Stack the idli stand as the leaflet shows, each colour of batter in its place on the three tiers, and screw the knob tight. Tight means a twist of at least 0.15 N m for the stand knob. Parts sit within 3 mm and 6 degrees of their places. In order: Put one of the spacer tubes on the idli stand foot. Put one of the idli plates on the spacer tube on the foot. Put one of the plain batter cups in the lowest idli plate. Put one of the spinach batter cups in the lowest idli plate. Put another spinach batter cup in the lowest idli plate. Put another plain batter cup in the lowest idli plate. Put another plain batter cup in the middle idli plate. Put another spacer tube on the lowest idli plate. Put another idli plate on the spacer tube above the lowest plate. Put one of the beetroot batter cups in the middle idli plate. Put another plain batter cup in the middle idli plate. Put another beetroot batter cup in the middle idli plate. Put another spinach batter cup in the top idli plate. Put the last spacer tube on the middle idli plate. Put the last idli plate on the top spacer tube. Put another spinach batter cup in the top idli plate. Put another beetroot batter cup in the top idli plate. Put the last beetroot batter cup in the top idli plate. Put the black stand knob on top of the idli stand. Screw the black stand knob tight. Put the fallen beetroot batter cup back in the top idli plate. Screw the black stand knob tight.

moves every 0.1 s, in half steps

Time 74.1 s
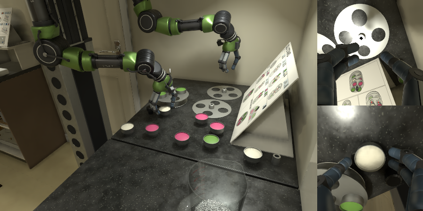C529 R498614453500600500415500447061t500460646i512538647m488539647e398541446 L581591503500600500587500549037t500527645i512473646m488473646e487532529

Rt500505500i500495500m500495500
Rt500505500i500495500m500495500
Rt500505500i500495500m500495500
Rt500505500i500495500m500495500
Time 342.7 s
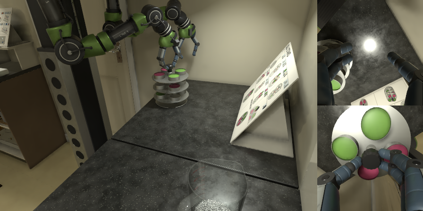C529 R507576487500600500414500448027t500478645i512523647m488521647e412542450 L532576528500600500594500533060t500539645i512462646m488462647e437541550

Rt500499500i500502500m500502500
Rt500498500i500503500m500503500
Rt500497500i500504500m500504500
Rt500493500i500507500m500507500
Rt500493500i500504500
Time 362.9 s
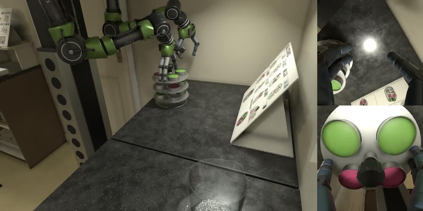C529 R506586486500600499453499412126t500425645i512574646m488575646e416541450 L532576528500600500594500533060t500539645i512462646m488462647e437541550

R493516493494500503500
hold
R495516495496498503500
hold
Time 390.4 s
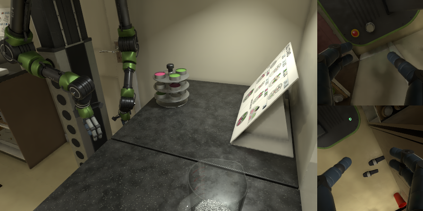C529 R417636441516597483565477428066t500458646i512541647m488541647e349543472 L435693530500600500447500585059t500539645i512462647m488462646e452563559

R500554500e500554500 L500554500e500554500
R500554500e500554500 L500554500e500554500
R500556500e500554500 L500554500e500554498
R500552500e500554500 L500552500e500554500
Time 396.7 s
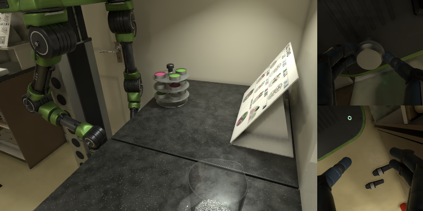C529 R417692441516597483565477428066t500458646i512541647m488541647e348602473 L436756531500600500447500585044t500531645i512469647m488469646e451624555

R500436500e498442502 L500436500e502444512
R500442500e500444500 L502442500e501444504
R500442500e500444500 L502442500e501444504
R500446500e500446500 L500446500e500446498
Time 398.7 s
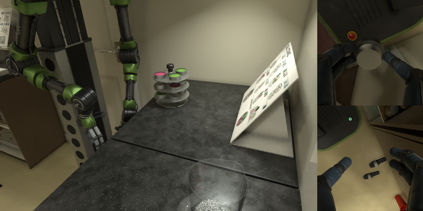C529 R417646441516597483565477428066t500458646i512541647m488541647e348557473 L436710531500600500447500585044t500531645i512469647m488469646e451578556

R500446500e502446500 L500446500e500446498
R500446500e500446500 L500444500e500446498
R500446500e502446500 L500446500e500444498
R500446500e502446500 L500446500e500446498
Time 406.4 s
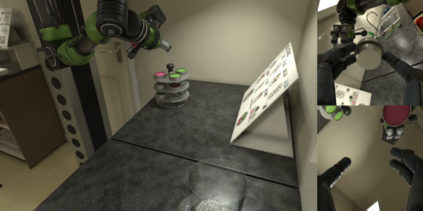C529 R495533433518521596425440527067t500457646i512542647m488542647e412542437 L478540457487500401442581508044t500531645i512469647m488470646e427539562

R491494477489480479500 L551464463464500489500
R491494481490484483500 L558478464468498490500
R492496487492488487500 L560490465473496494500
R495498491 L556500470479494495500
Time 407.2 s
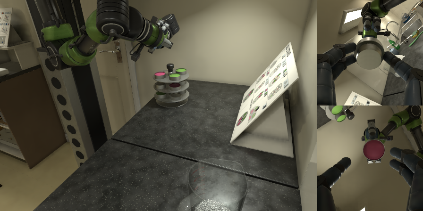C529 R494532428510526596415452522067t500457646i512542647m488542647e415541434 L495536447489475404448584484044t500531645i512469647m488470646e439542552

L510502497498498500500
hold
hold
hold
hold
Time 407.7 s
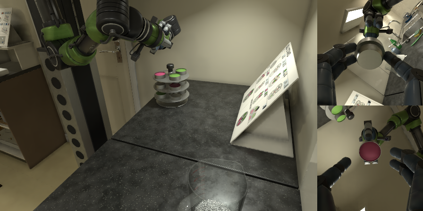C529 R494532428510526596415452522067t500457646i512542647m488542647e415541434 L497536446490474404448584483044t500531645i512470646m488470646e440542552

hold
R497498505 L497498505
L495498505
hold
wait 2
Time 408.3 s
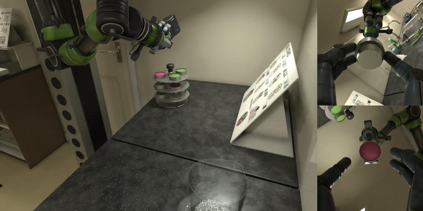C529 R494532429510526596415452522067t500457646i512542647m488542647e415541434 L496536447490474404448584483044t500531645i512470646m488470646e440542552

R498498502
hold
R499498504t500501500i500499500
R501500510t500504500i500497500m500497500
R504500518t500500499i500499500m500500499
R506502529t500504500i500497500m500496500
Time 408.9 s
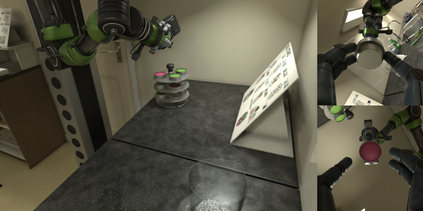C529 R494533430510526596415452522064t500459645i512540647m488541646e414541434 L496536446490474404448584483044t500531645i512470646m488470646e440542552

R509502539t500499500i500500499m500499500
R508504545i500501500m500500501
R504508546i500501500m500501500
R502508540
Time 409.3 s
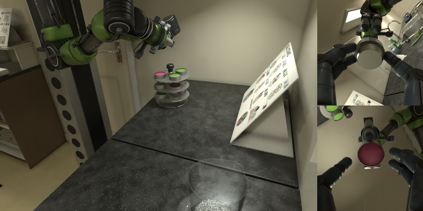C529 R496534437510526596415452522064t500459646i512541647m488540647e413542437 L496536447490474404448584483044t500531645i512470646m488470646e440542552

R501508534
R499504524
R498504518
hold
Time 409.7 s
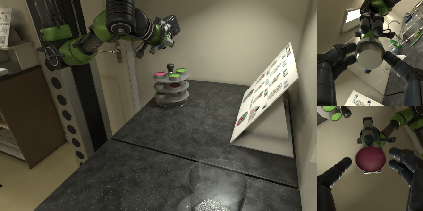C529 R496535441510526596415452522065t500459646i512541647m488540647e411542439 L496536447490474404448584483044t500531645i512470646m488470646e440542552

hold
hold
Rt500504500i500496500m500496500
Rt500505500i500495500m500495500
Rt500505500i500495500m500495500
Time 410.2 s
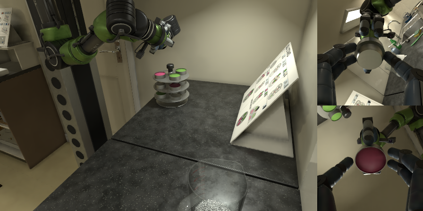C529 R496535441510526596415452522058t500462646i512537647m488537647e410542440 L496536447490474404448584483044t500531645i512470646m488470646e440542552

Rt500505500i500495500m500495500
Rt500505500i500495500m500495500
Rt500505500i500495500m500495500
Rt500505500i500495500m500495500
Rt500501500i500499500m500495500
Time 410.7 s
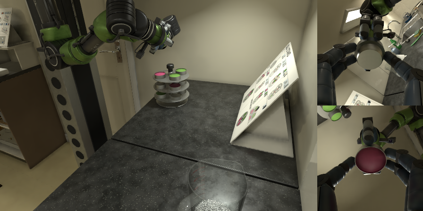C529 R496535441510526596415452522047t500467646i512532647m488531647e410542440 L496536447490474404448584483044t500531645i512470646m488470646e440542552

Rt500503499i500498499m500498499
Rt500508498i500494499m500495499
Rt500513497i500490498m500492498
Rt500514496i500489498m500490498
Rm500489498
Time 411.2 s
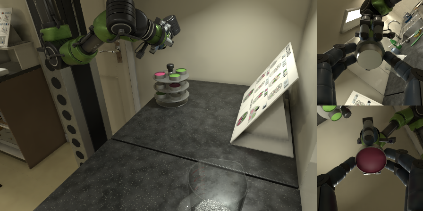C529 R496535441510526596415452522045t500469645i512532646m488531646e410542440 L496536447490474404448584483044t500531645i512470646m488470646e440542552

Rt500513497i500489498 Li500510498
hold
Lt500493499i500505499m500505499
Lt500501500i500501500m500501500
Lt500501500i500499500m500498500
Lt500503500i500497500m500497500
Lt500503500i500496500m500496500
Lt500508500i500492500m500492500
Lt500509500i500491500m500491500
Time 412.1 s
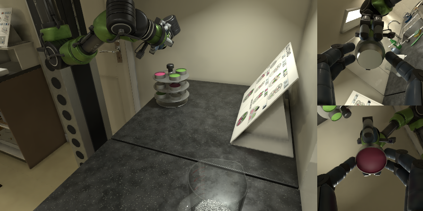C529 R496535441510526596415452522045t500469645i512531646m488531646e410542440 L496536447490474404448584483054t500537646i512465647m488466646e440542552

Lt500507500
Lt500503500
Lm500498500
L499500508t500501500i500499500m500498500
L505504520i500499500
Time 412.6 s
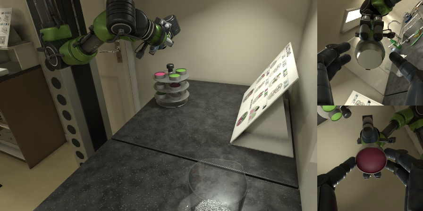C529 R496535441510526596415452522045t500469645i512531646m488531646e410542440 L496536447490474404448584483067t500543646i512458646m488459646e440542552

L505508538t500502500i500498500m500498500
L506512556
L491522566502500498500t500503500i500497500m500497500
L469534565503500490500
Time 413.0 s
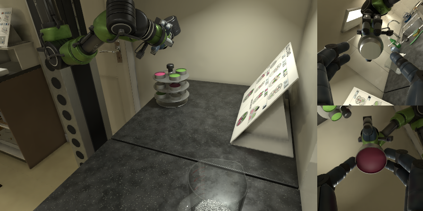C529 R496535441510526596415452522045t500469645i512531646m488531646e410542440 L497538454490475404448584483071t500545646i512457647m488457646e436542553

L444548560507502481500t500503500i500497500m500497500
L425558555514502472500
R499500504498498498500 L419562554522502467500t500502500i500497500m500497500
R503500510495498497500 L424562551527502464500
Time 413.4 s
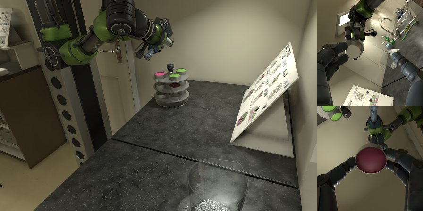C529 R496535442510526596415452522045t500469645i512531646m488531646e410542440 L487548464486483402460591490077t500548646i512454647m488454646e424539558

R510500517492496497500 L434558549529502464500t500502500i500498500m500498500
R517498522489494495500 L442554550530504466500i500498500
R522496527485492494500 L447550552530506466500t500502500i500498500m500498500
R525496535483492492500 L451548555532506465500
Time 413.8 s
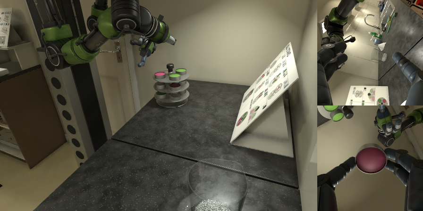C529 R499535444507531595413455522045t500469645i512531646m488531646e412542439 L477557472483502401479598506080t500549646i512452647m488452646e412534564

R526496541479492491500 L455546557532508465500t500502500i500498500m500498500
R529496547476490487500 L460544560532510465500
R532496554472488486500 L466544561530512466500t500502500i500498500m500498500
R535498560472486486500 L470544563530512466500
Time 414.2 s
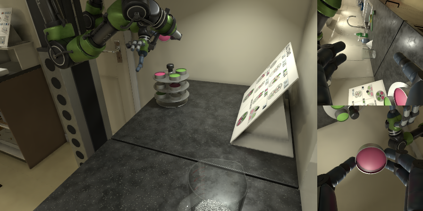C529 R503535452504543590409463522045t500469645i512531646m488531646e415542439 L470566481480523405499597524084t500551646i512450647m488450647e403528568

R535500566470486484500 L476544562527514464500t500502500i500498500m500498500
R534500570468486484500 L480542561527514464500m500498500
R528500573468486484500 L486540560525514462500t500502500i500498500m500498500
R520504574468484484500 L492538558525514462500
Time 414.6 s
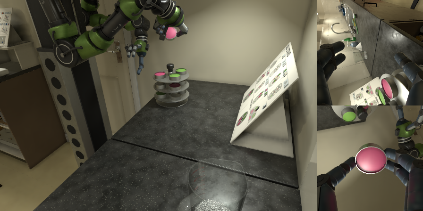C529 R509535462501558581405475519044t500469645i512531646m488531646e420541441 L467573492480541411521590537087t500553646i512448647m488448647e396523569

R512506561474486487500 L494530547520512469500
R505504538483492492500 L496518531
hold
hold
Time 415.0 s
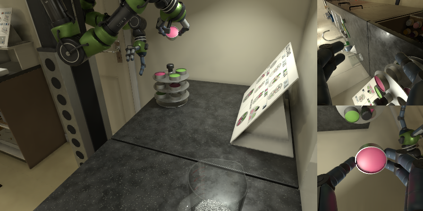C529 R511537470500568574403482516044t500469645i512531646m488531646e421541443 L466577498481551416535583543089t500554646i512448647m488448647e392520569

hold
hold
R498498500
hold
L500500498
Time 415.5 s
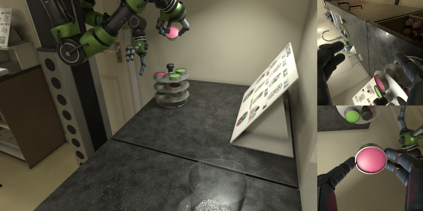C529 R511537470500568574403482516044t500469645i512531646m488531646e421541443 L466577498482552416535583543089t500554646i512448647m488448647e392520569

hold
hold
hold
hold
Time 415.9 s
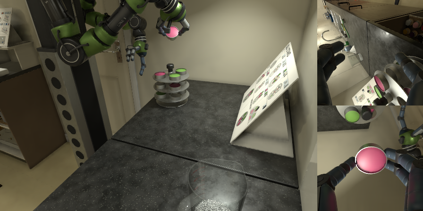C529 R511537470500568574403482516044t500469645i512531646m488531646e421541443 L466578498482552416535583543089t500554646i512448647m488448647e392520570

R501506524489494495500 L502506518508504487500t500501500i500499500m500499500
R502514546479488493500 L507514535515510476500t500502500i500498500m500498500
R501520564471484492500 L514520546522514467500
R497524567467484492500 L521524550523518464500t500502500i500498500m500498500
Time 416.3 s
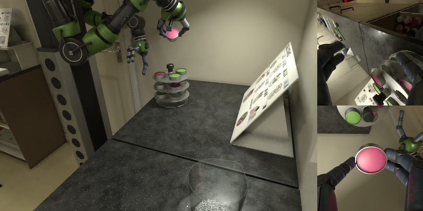C529 R512539477498576565402487512044t500469645i512531646m488531646e422541445 L468580503484560422548574548092t500555646i512446647m488446647e390518569

R497524567465484493500 L525522549525518464500i500498500m500498500
R497524563463484493500 L529520547525518464500t500502500i500498500m500497500
R492524558465486493500 L532520544525520464500i500498500m500498500
R485524555465486493500 L534520544526520466500t500502500i500497500m500498500
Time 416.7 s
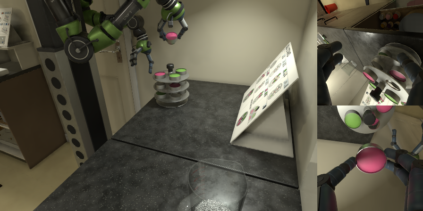C529 R511544487496588548400493505044t500469645i512531646m488531646e424540449 L473584511490573433566555550096t500557646i512444647m488444647e388517567

R483524553465486493500 L533522546528520468500i500498500
R481522551465486493500 L531522548530520470500t500503500i500497500m500497500
R478522547464488491500 L531524548530522472500
R476520546464488491500 L531524546530522472500t500503500i500497500m500497500
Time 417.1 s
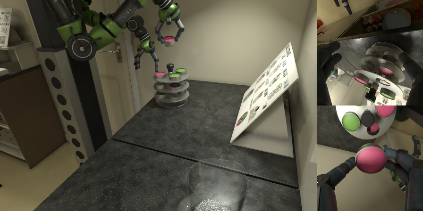C529 R508548495497596529400498499044t500470645i512531646m488531646e423540453 L479588519496584447580535549101t500560646i512441647m488441647e387517566

R474520544464488491500 L532526544531524474500
R475520542462486491500 L530528544531524474500t500503500i500497500m500497500
R475528536463488495500 L530526540531522476500
R478540529465490497500 L530522538529520478500t500502500i500498500m500497500
